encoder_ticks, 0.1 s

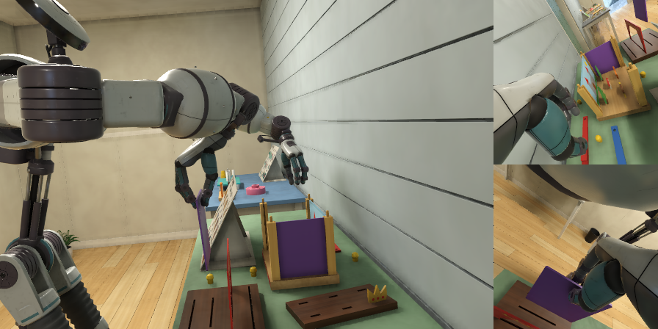R joints 94 59 -84 115 115 -109 -119, 468 -278 1072, 1 0 -100, -100 0 -1, 0, tips 21 48 153, 30 67 154, 6 68 154. L joints 113 47 -125 72 -23 47 97, 796 296 1005, 4 -13 -99, -30 94 -14, 44, tips 21 -25 153, 29 -90 154, 6 -90 154. Torso joints 536. Base. Camera 555 -1224 1252, 4 99 -11, 100 -5 -9
3118,2720,1089,3358,3362,809,695,0,21,48,153,30,67,154,6,68,154,3339,2582,622,2862,1782,2587,3156,44,21,-25,153,29,-90,154,6,-90,154,536,0,0,2048

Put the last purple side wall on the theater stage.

3171,2709,1074,3338,3411,796,713,0,22,60,149,29,60,152,6,64,153,3334,2580,622,2859,1784,2587,3155,44,21,-25,153,29,-89,154,6,-90,154,537,0,0,2048
